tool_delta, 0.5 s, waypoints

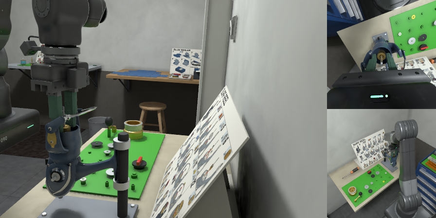R -193 174 530, 0 100 0, 35 0 94, 29. Base. Camera 373, 1 25 97, 100 -5 0

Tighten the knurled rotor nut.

R502501491500500492500 B500500500
